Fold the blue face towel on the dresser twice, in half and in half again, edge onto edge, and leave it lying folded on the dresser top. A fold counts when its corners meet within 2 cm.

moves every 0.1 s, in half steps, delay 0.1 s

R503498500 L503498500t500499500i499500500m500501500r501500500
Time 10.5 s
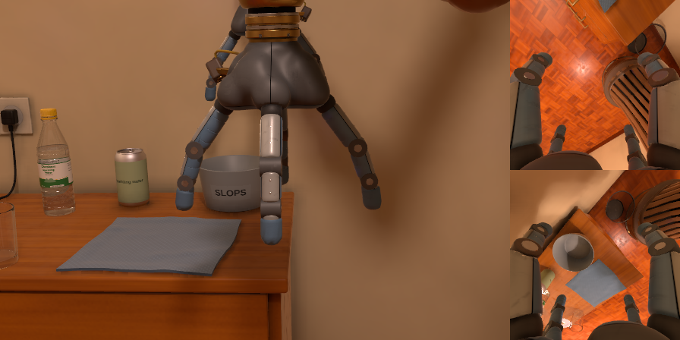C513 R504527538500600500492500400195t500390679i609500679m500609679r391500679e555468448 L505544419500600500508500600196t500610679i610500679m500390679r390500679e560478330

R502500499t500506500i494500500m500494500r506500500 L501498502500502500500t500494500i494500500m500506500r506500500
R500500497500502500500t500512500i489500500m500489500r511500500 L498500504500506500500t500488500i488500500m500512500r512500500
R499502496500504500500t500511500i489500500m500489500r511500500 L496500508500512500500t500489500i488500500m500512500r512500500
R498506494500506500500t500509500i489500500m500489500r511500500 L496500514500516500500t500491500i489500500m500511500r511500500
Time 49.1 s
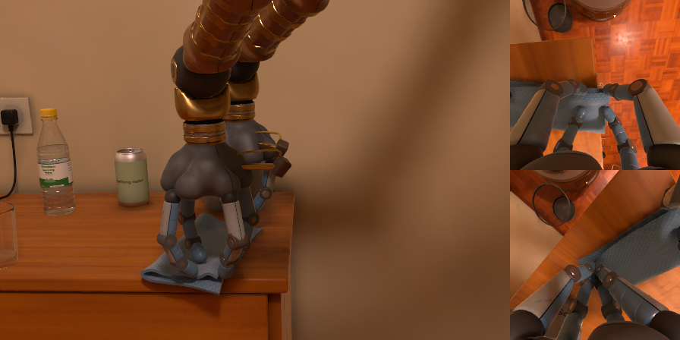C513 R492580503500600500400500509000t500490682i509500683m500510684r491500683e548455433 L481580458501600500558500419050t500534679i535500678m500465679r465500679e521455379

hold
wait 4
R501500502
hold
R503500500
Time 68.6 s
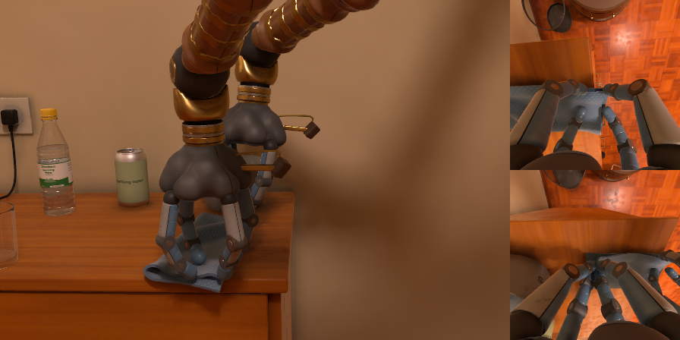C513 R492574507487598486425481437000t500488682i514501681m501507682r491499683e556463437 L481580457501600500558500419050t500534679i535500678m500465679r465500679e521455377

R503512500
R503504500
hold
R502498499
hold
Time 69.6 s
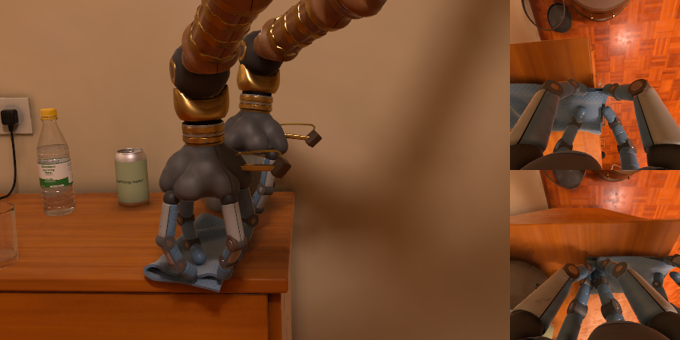C513 R493578507487598486425481437000t500488682i514501681m501507682r491499683e557465438 L481580457501600500558500419050t500534679i535500678m500465679r465500679e521455377

Rt500514490i480499487m499481489r521501488e493498504
R504500499t500498495i498499494m499503497r500501495
R504496499t500488497i511499497m499518497r484502496
R504496499t500487498i513500498m498523498r483503496
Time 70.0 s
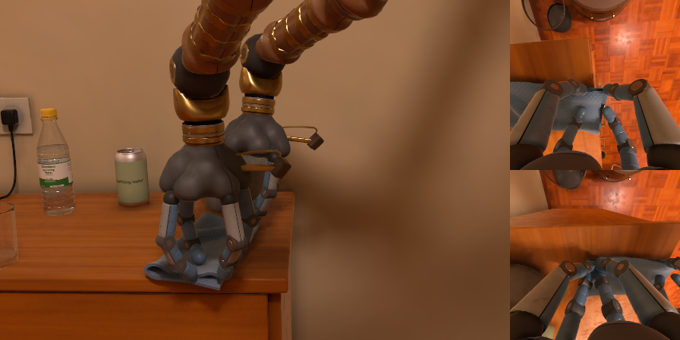C513 R494578507487598486425481437005t500484679i516500678m501508681r488498681e556465438 L481580457501600500558500419050t500534679i535500678m500465679r465500679e521455377

Rt500486499i514500500m498526501
R504498499t500494500i507500501m499511500
R504496499t500499500i502500501m500502499r497500500
Ri499500501
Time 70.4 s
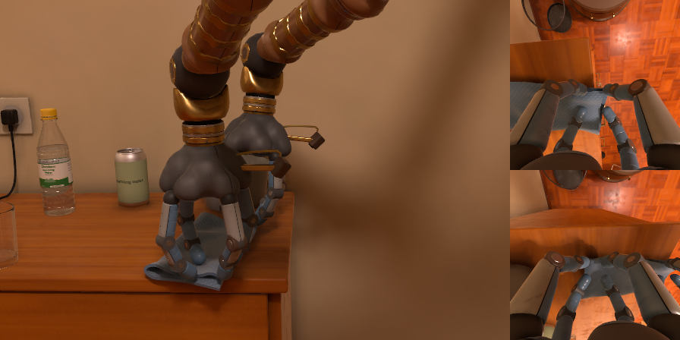C513 R494578507487598486425481437037t500472679i528500679m500528679r474500679e557465438 L481580457501600500558500419050t500534679i535500678m500465679r465500679e521455377

R503496500
Ri499500500
R504498499
R504496499
R506490501
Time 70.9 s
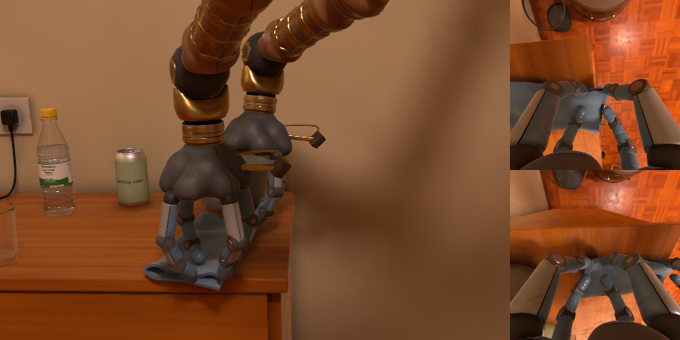C513 R495578507487598486425481437035t500473679i527500679m500527679r474500679e557465438 L481580457501600500558500419050t500534679i535500678m500465679r465500679e521455377

R504482499
R503476497
R504474499
R504476499
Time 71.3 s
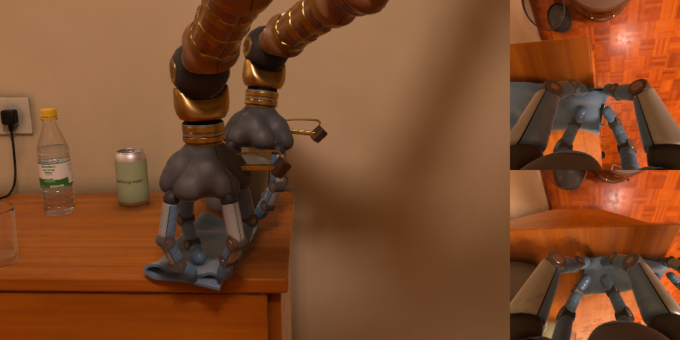C513 R495574507486598486425481437035t500473679i527500679m500527679r474500679e557464436 L481580457501600500558500419050t500534679i535500678m500465679r465500679e521455377

R504480499
R503488500
hold
hold
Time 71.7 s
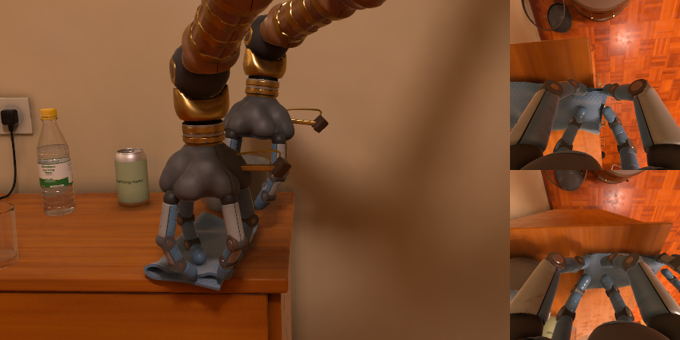C513 R495570507486598486425481437035t500473679i527500679m500527679r474500679e557463435 L481580457501600500558500419050t500534679i535500678m500465679r465500679e521455377

hold
R496504495506508495500
R489512493511514488500e482484497
R484514490513514487500
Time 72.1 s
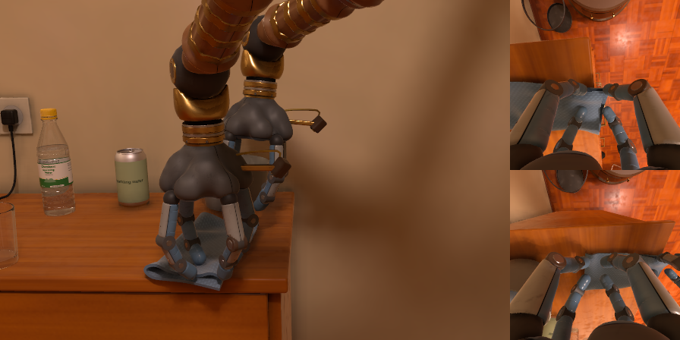C513 R495571507489599489422484440035t500473679i527500679m500527679r474500679e557463434 L481580457501600500558500419050t500534679i535500678m500465679r465500679e521455377

R485514491511514488500
R487514493513514487500
R487514493511514488500
R492518494508508494500
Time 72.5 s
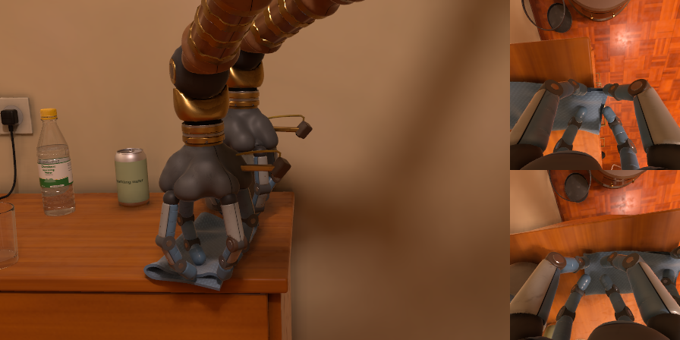C513 R491575505498600498415498448035t500473679i527500679m500527679r474500679e554460434 L481580457501600500558500419050t500534679i535500678m500465679r465500679e521455377

R499524496
R503522495500500500500 L503502500
R502514496 L503504500
R497506497500498500500 L504502499498498501500
